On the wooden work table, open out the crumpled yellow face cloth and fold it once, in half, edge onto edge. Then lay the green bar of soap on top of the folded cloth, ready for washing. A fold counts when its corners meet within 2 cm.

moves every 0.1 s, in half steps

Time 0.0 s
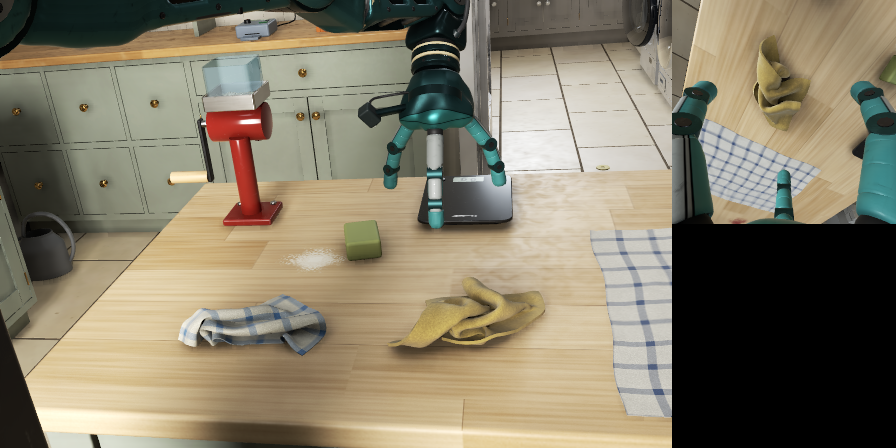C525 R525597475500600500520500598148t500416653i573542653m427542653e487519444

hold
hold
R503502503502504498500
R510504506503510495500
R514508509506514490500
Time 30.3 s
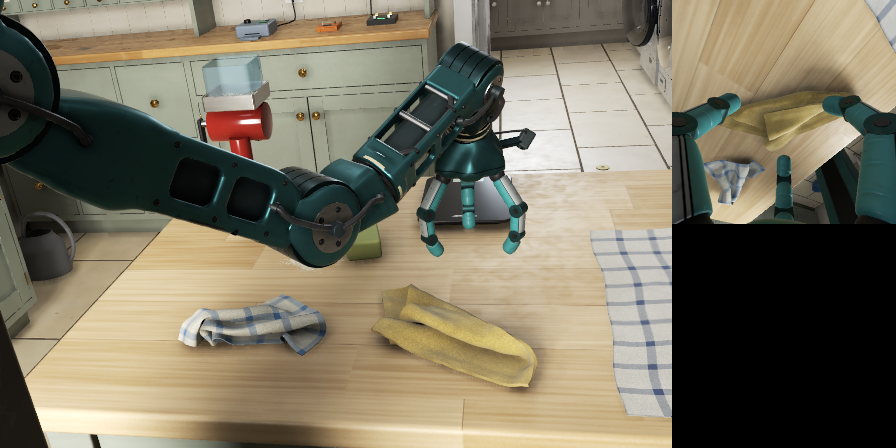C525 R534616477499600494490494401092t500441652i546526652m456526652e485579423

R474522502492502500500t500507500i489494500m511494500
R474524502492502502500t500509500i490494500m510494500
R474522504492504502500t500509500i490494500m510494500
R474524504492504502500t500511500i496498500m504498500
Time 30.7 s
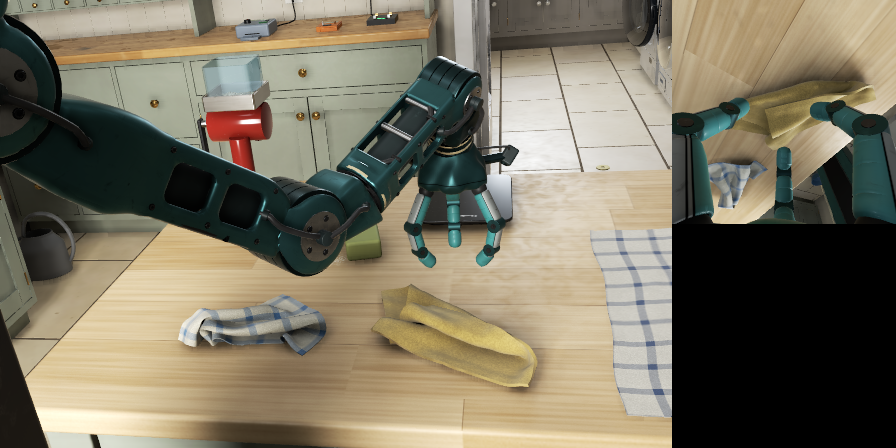C525 R528622477498599488487488402067t500451652i534519652m467519652e481582424

R474522504492502502500t500512500i496498500m504498500
R474522504492502502500t500512500i497498500
R474522502494504501500t500503500i493496499m506497499
R476522501494504499500t500511497i481489494m518490494
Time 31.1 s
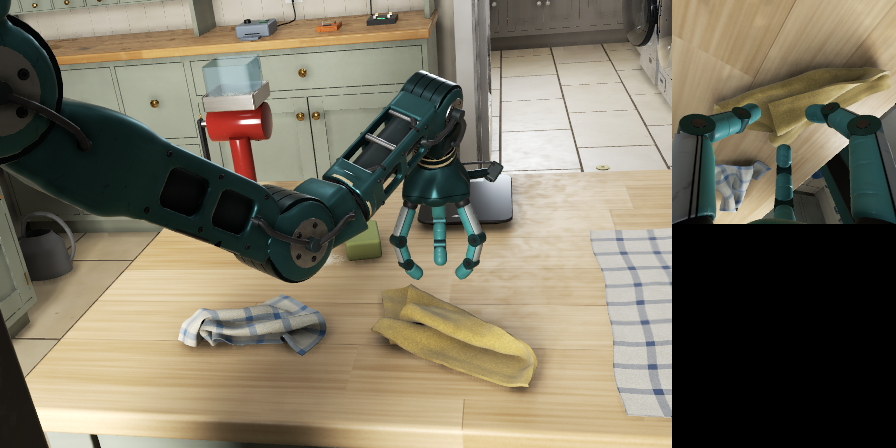C525 R522627478496598483485482403053t500462652i529517652m472516652e477584425

R478518503494502499500t500501500i499500500m500500501
R484514501494502501500t500510498i493496498m507496498
Rt500498502i510506503m491505503
R498502500500500500500t500498501i507504502
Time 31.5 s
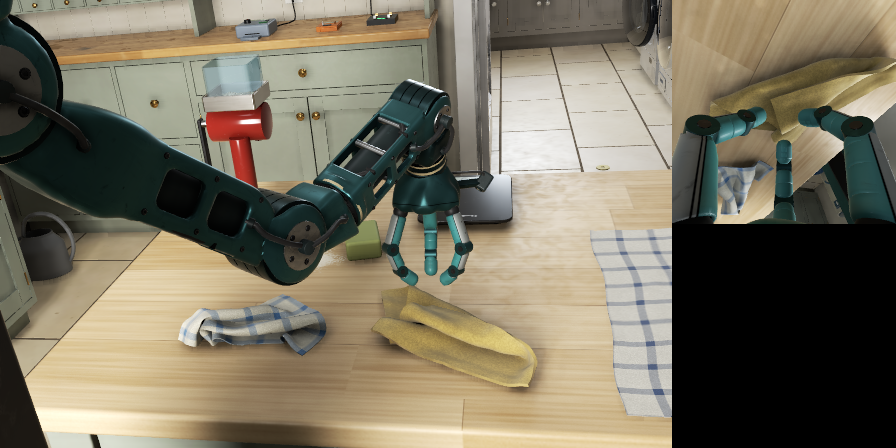C525 R519629478496598479484479404043t500468652i525514651m475514651e475585426

hold
Rm496502501
R500500500500498500500
R498502500498492500500
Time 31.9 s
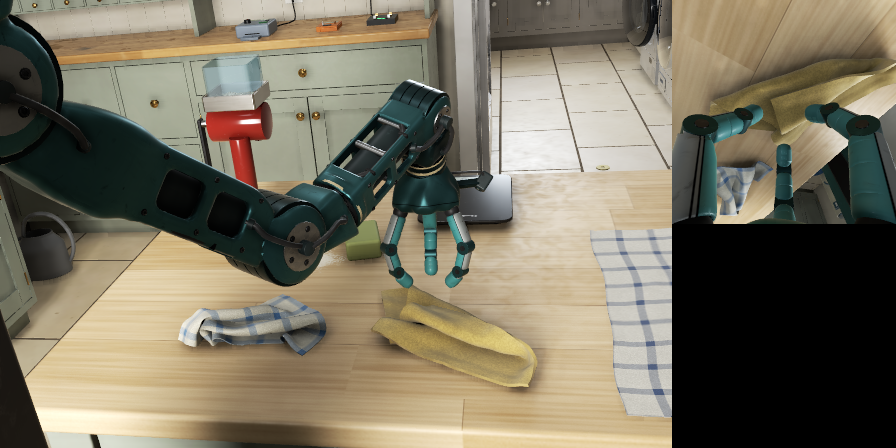C525 R519629478496598479486479403053t500465652i530517653m470517653e475585426

R498504498498482498500
R497508497496474499500
R497510495494468499500
R499510494494464499500
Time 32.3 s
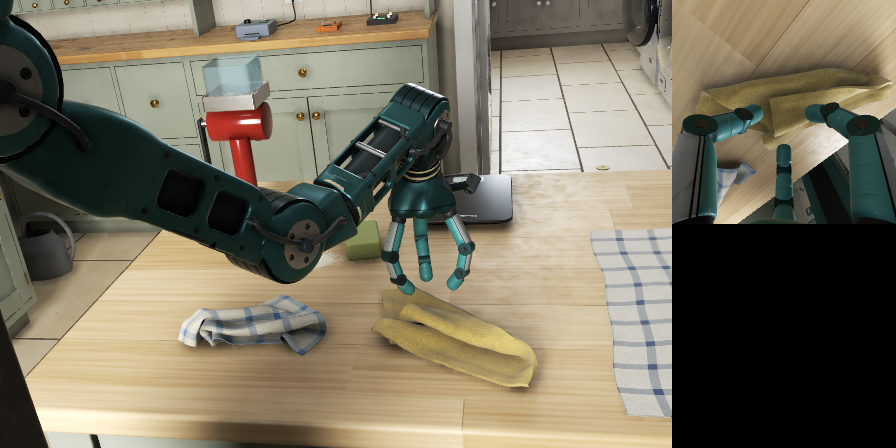C525 R519631477502597475506475403053t500465652i530517653m470517653e475585427

R497510497496464499500
R497510497494464499500
R497512495494464499500
R497514495496468499500
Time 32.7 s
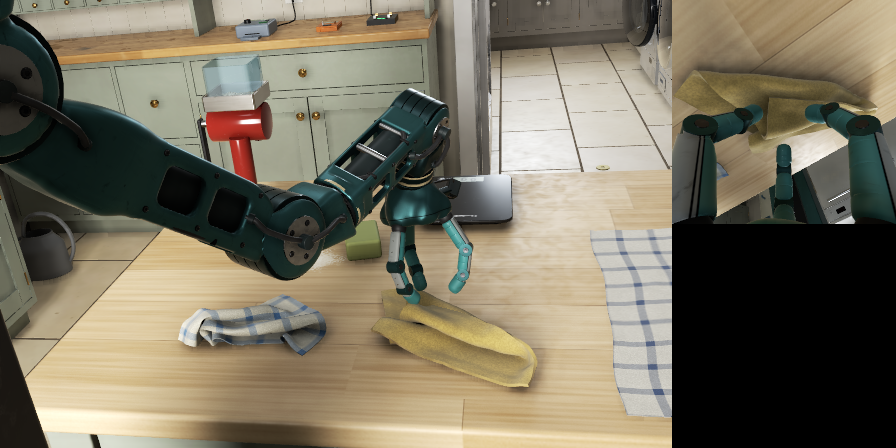C525 R519634476510596473532471410053t500465652i530517653m470517653e475584427

R497518495496472499500
R497524497496480499500
R500530498498488500500
R500528500
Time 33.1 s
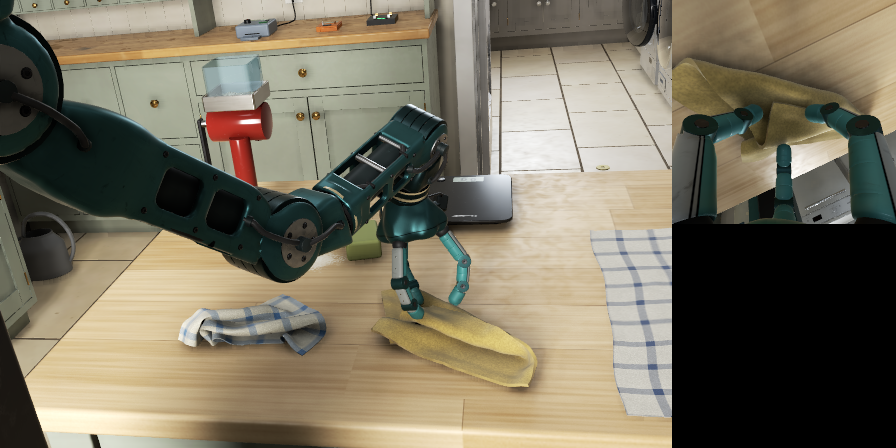C525 R518639475514595473543469415053t500465652i530517653m470517653e474585427

R500520500
hold
R500502500
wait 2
R502502498t500502500i497498500m503498500
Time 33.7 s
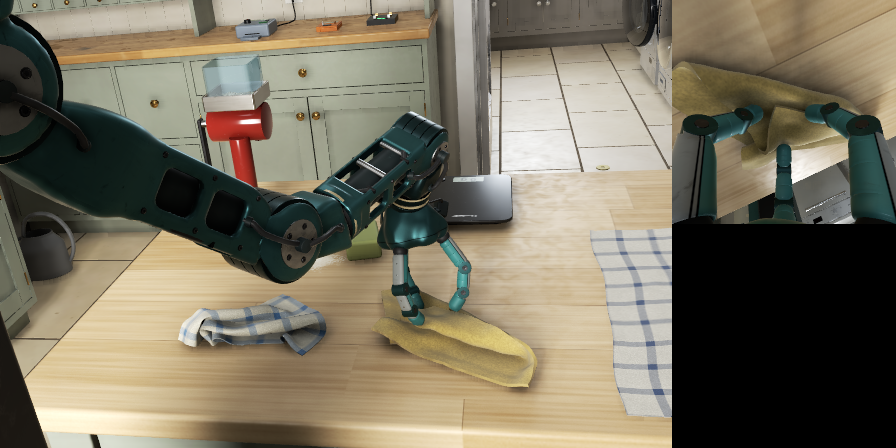C525 R518641475514595473543470415053t500465652i530517653m470517653e474585427

R501504496t500505500i495497500m505497500
R503504495
R503504495t500504500i495497500m505497500
R503504495t500504500i495497500m505497500
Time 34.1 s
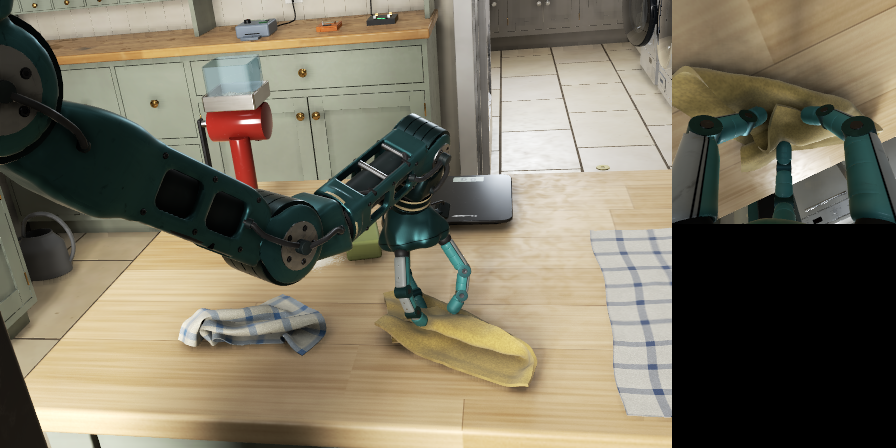C525 R519641474513595473543470415042t500470652i525515653m474515653e474585427

R501504496t500504501i495497500m505497500
Rt500504501i495497500m505497500
Rt500504501i495497500m505497500
Rt500505500i495497500m505497500
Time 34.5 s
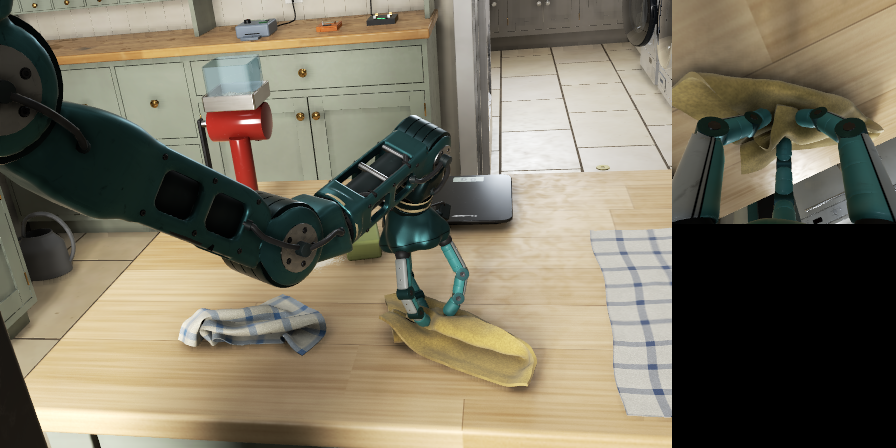C525 R519642474514595473543470415030t500476653i520511653m479512653e474586426

R502500500t500506500i495497500m505497500
R506494501502504500500t500506500i495497500m506497500
R513486501506508501500t500506500i495497500m506497500
R517476504511510502500t500506499i495497499m506496499
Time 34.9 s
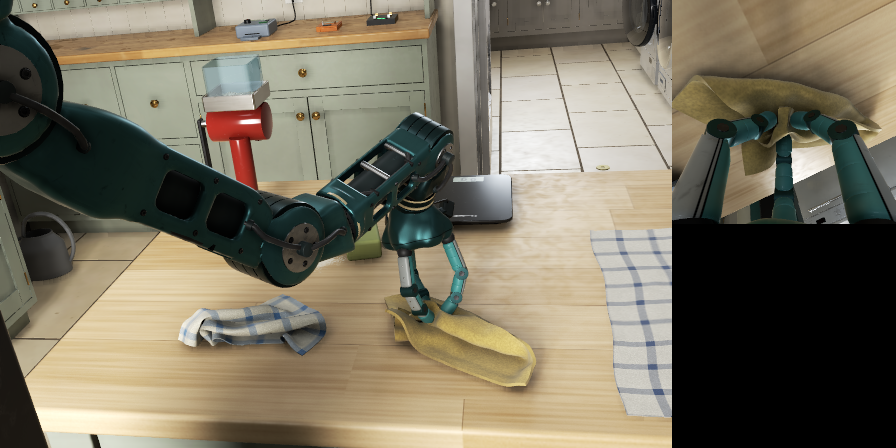C525 R520640474513596474541471413017t500483653i514508653m485509653e475585426

R520470506513512501500t500506499i495497499m506496499
R519472504511512502500t500506500i495497500m506497500
R515480503507510503500m505497500
R509488504504504501500t500505500i495497500m506497500
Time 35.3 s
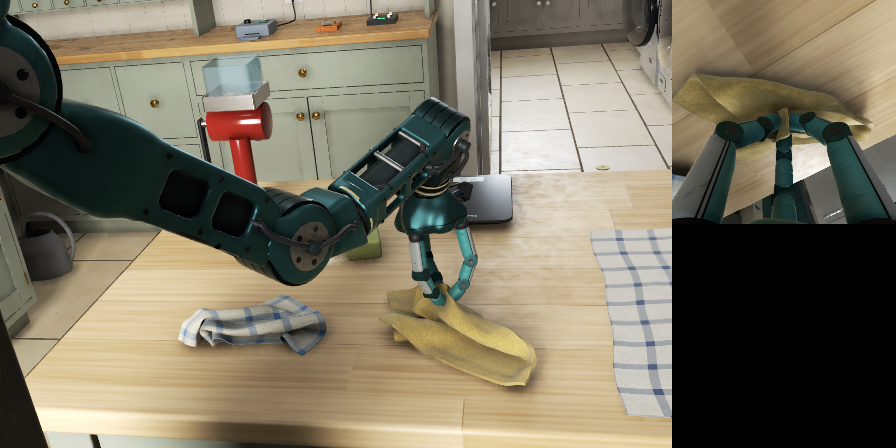C525 R524635475509598481533479408008t500488653i511506654m490506654e478584425

Rt500507499i493496499m507496499
Rt500508499i494497498m508495498
Rt500505498m506497497
Rt500516491i480488487m521488486
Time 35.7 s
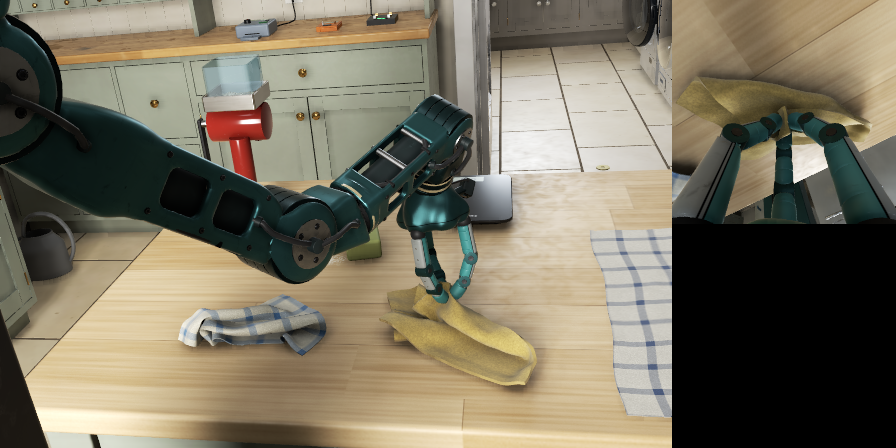C525 R524634476509598482533480408006t500489655i510506655m491505655e478584425

R500500500500502500500t500527483i466481474m534480473
R511496502504508499500t500535475i459476461m541476460
R521490504508516498500t500534476
R534486507510524498500i460477462
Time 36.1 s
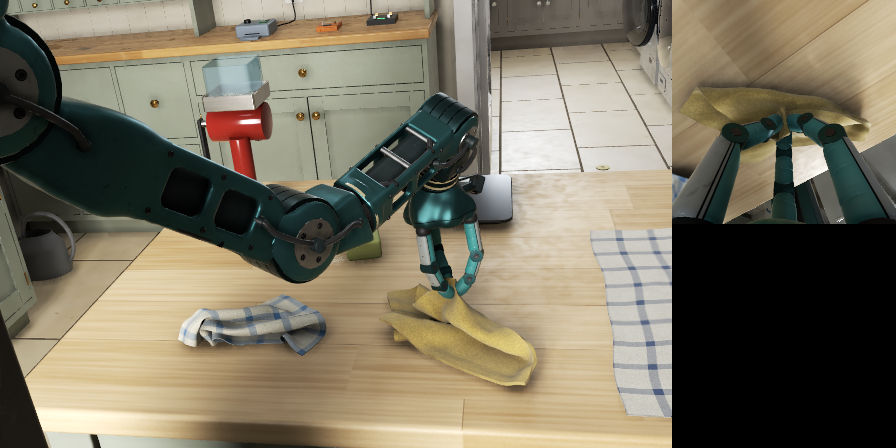C525 R528633476508598484525483405003t500491654i509505654m492505654e479584424

R543484509512530499500m540477461
R545484509514532499500
R545486509514532497500
R545494509514532497500
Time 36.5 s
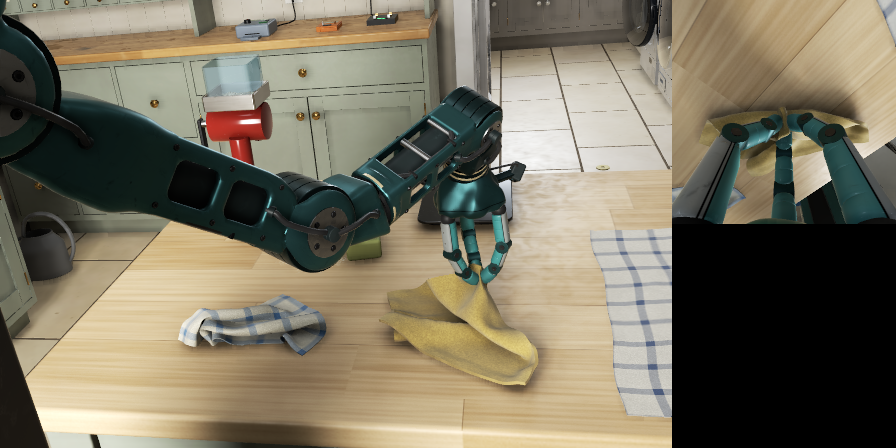C525 R537630478506599492501492400002t500491654i509505654m492504654e483580423

R545500511516532497500
R545512511516534497500
R545520511514534497500
R545530509514532497500
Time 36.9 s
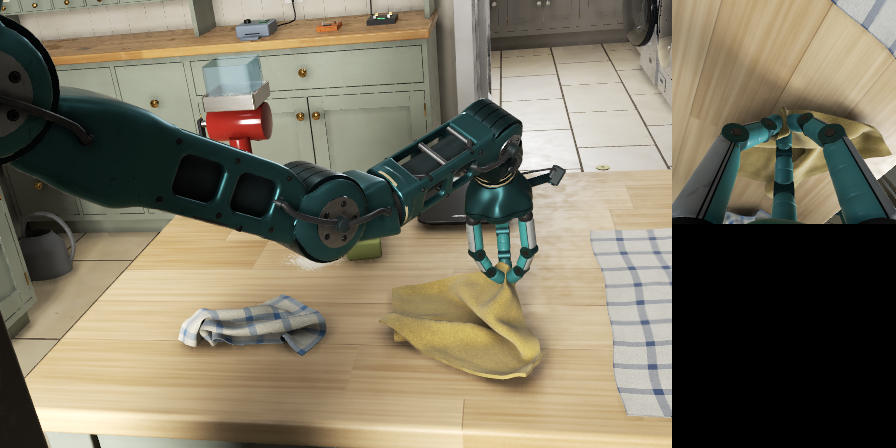C525 R548633481507600501476503403002t500491654i509505654m492504654e486577423

R543536509514530497500
R534536507512526497500
R526528507510520498500
R515516505
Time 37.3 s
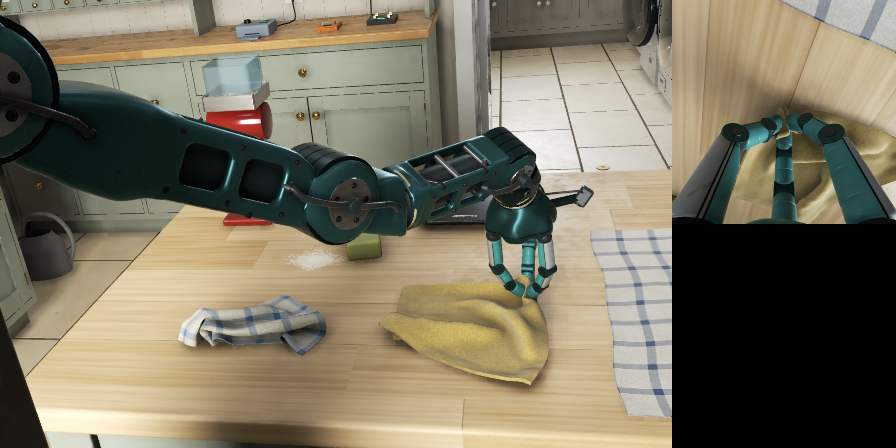C525 R554640482509599507460510409002t500491654i509505654m492504654e490573423

R506504501502504498500
R500500500
hold
hold
hold
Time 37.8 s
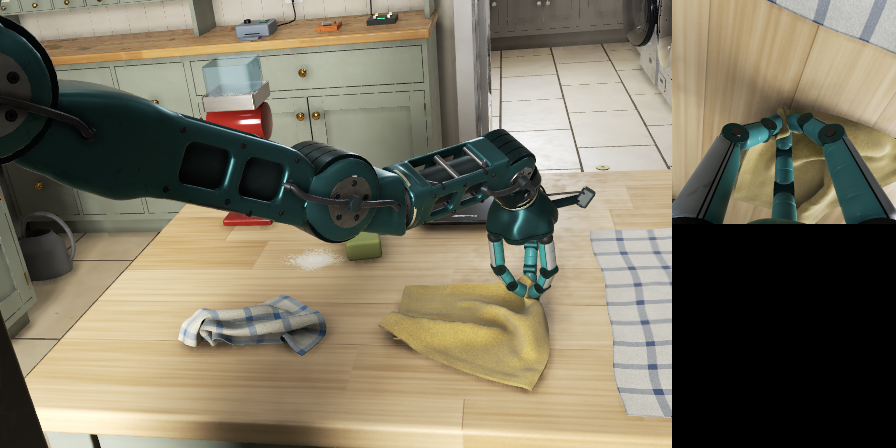C525 R555640483510599508459511409002t500491654i509505654m492504654e490573423

R508502500503502497500
R517504502507504492500
R526504505510504490500
R530504506512506487500
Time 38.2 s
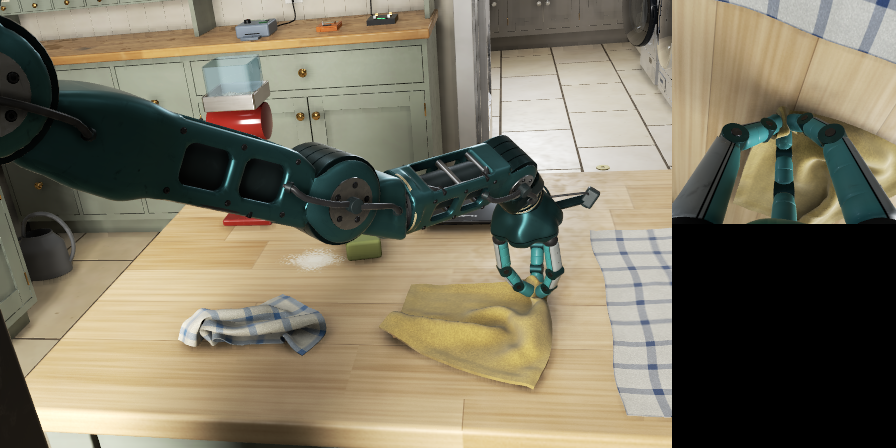C525 R558641483514598512458517411002t500491654i509505654m492504654e490573423

R529504504512506487500
R521506504508504490500
R513502503505502495500
hold
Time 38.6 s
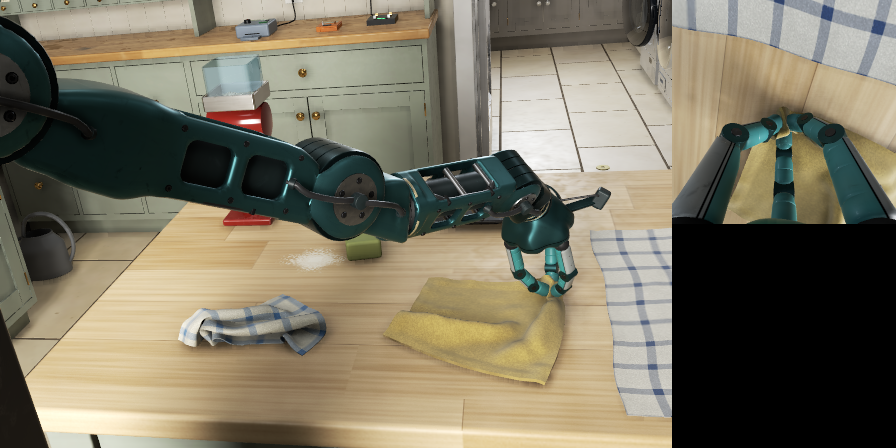C525 R563642484521596517457525413002t500491654i509505654m492504654e492571423

hold
hold
hold
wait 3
R500498500t500526482i466480471m534480470
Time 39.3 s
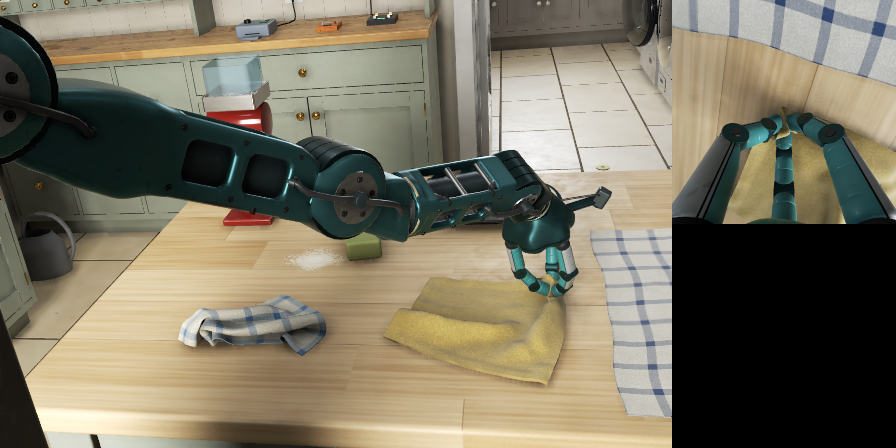C525 R563641484522596517457525413002t500491654i509505654m492504654e492571422

R500496500t500494499i496498495m504497495
R500488500t500454502i537521502m464521502
R498478500t500438500i553531499m449529500
R495460497498498500500t500445497i554531497m448530498
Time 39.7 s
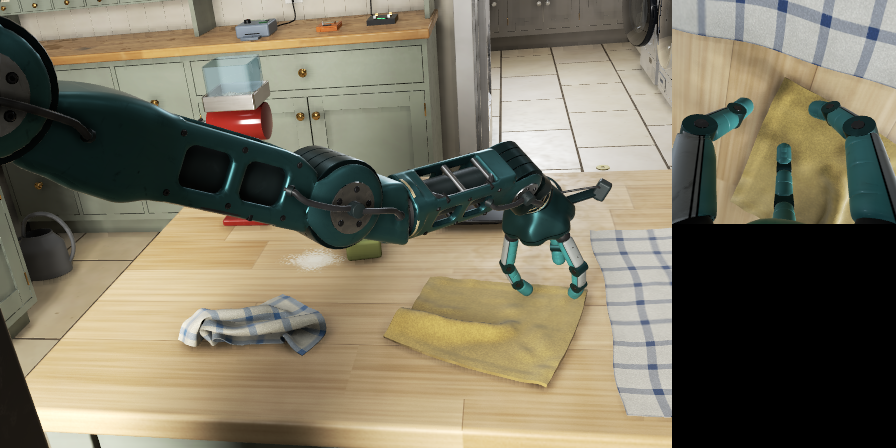C525 R563638484521596517457525413089t500442656i545526657m458524657e491573422

R489444494497494503500t500473495i530517495m468519495
R475438489493488506500t500492498i511506497m486508496
R459442482488482511500
R448446476486476513500
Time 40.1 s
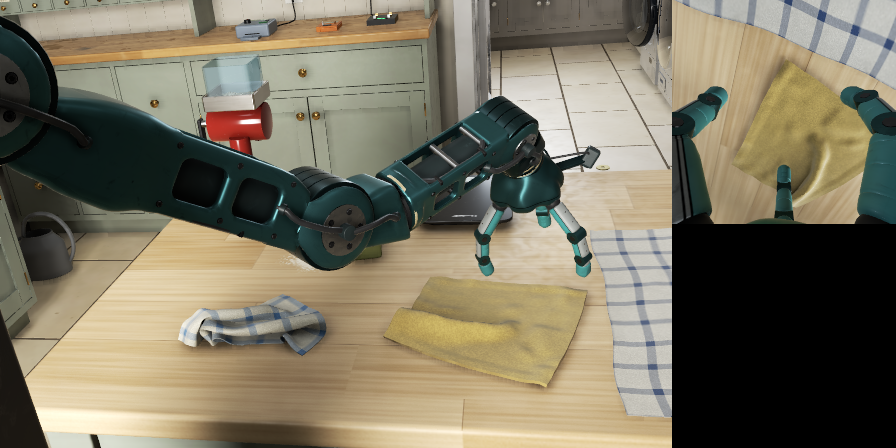C525 R556625481515598513466518408130t500427653i564537652m437537652e488578420

R441448474485472514500
R439450474483470514500i499500500
R442454476483472516500
R451460480486476513500
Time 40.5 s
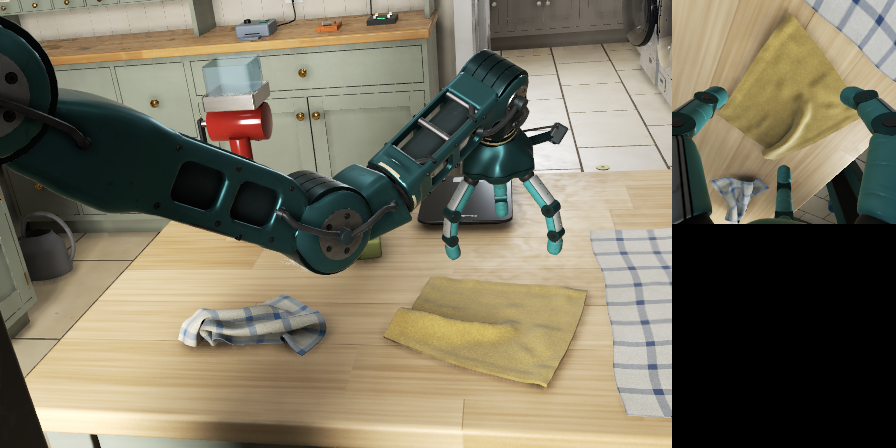C525 R543614475504600504485504401130t500427653i563537652m436537652e487579419

R462470486488482511500m501500500
R478484494493490506500
R494494499
hold
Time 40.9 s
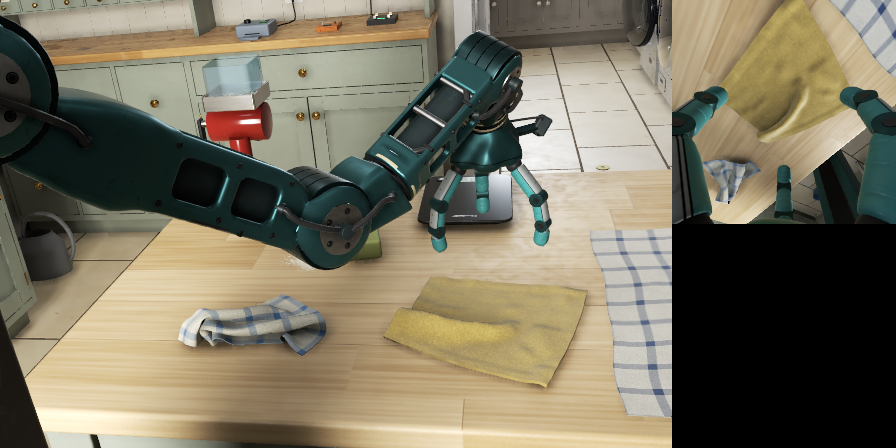C525 R539611474501600500491500400130t500427653i563536652m437536652e487578420

hold
R486512501503498495500
R469524500509496486500
R453536498513492477500
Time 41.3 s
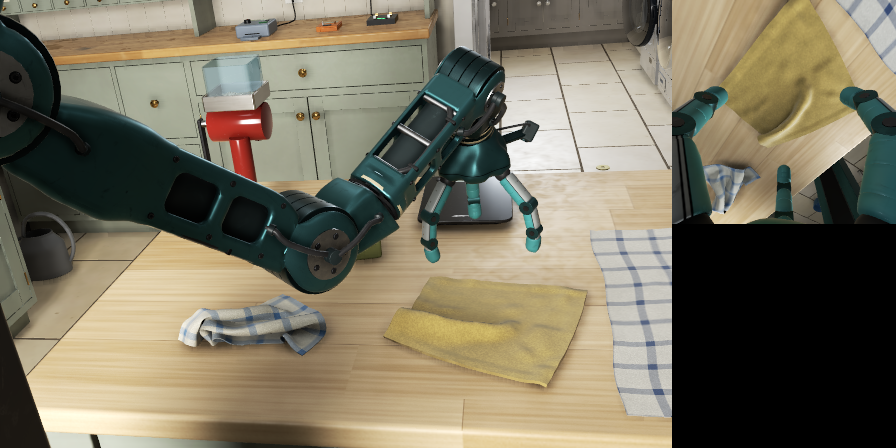C525 R536615474508600505493505400130t500427653i563536652m437536652e483584419

R442542498514492472500
R438548499514492470500
R442548498514492470500
R452550496513492477500
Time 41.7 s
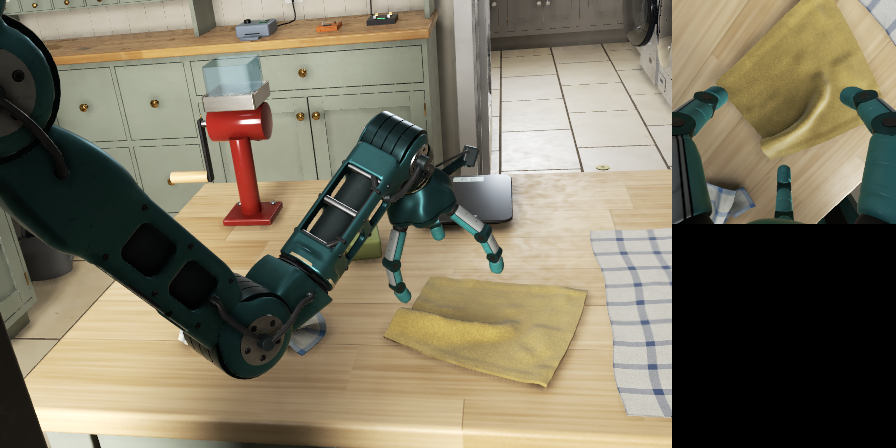C525 R523625474529594516502517401130t500427653i563536652m437536652e465601409

R465554497510494481500
R480552500506498489500
R492548500
R498536500
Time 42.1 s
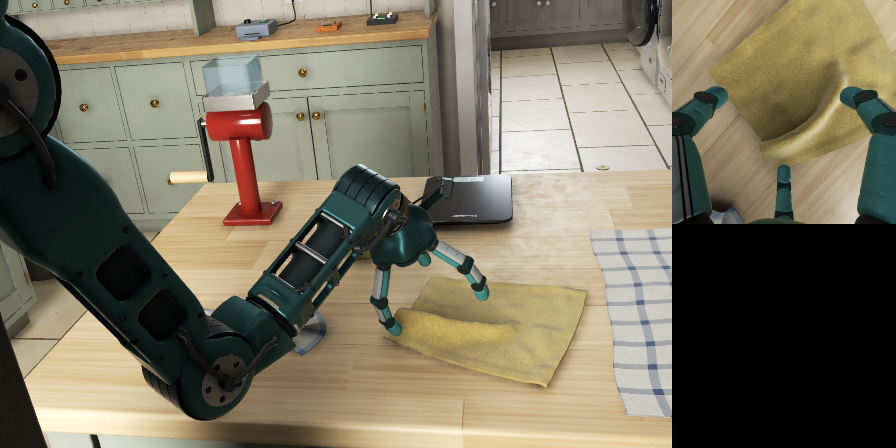C525 R520635474535591520505520402130t500427653i563536652m437536652e455607402

R500522500
R500510500
R500504498
hold
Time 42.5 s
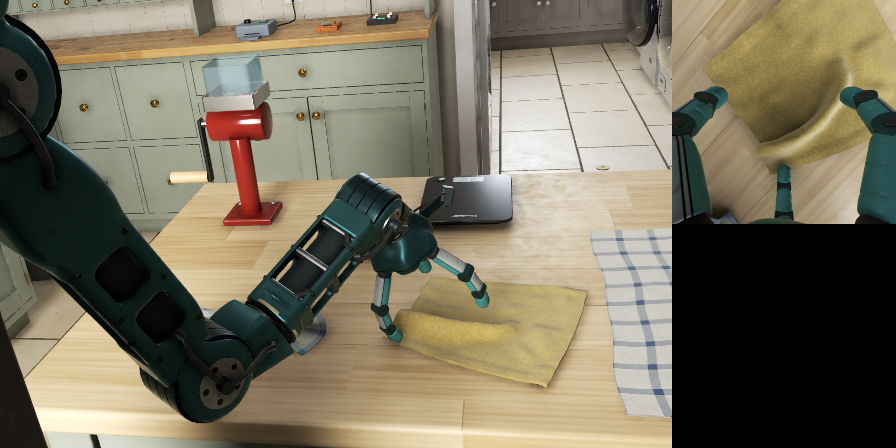C525 R519637474535592520505520402129t500427653i563536652m438536652e454607402

hold
R496502489
R489500478m499501501
R483500467
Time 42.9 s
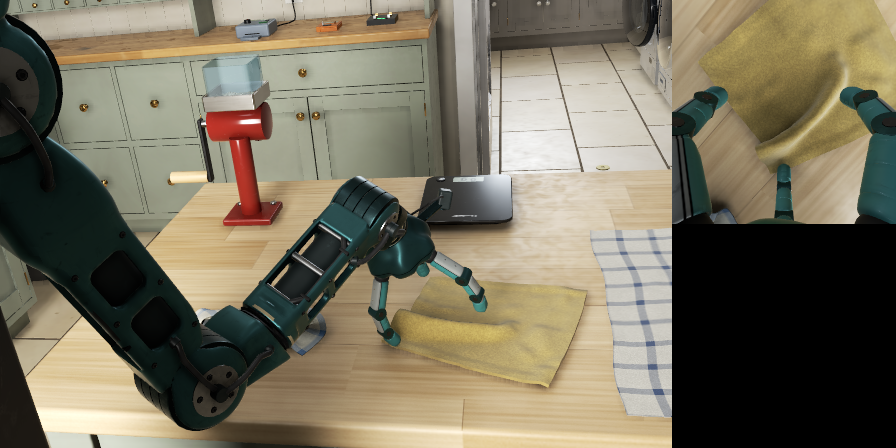C525 R518637471535592520505520402129t500427653i563536652m438536653e453608400

R476502462m497501500
R468502466
R462502474
R457502483m496502499
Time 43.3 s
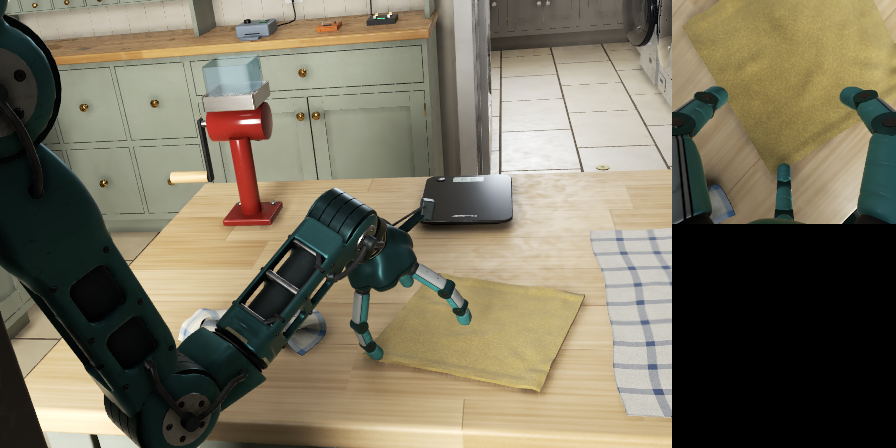C525 R511637464535591520505520402128t500427653i563536652m439535653e447611394

R455502489
R459502492m496502499
R468500493m496502499
R481484496m496502499
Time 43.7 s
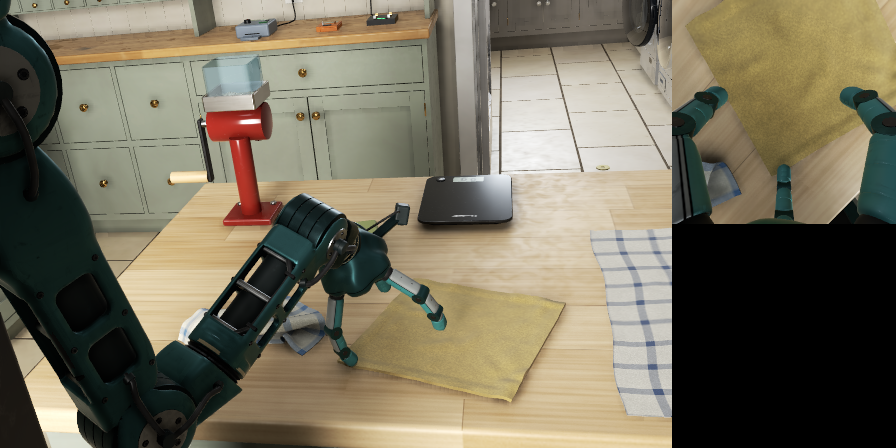C525 R503637462535592520505520402130t500427653i563536652m437537653e441612390

R496464501m496502499
R519448510499500504500m499500500
R539444518496502509500m502499500
R562450530491504516500
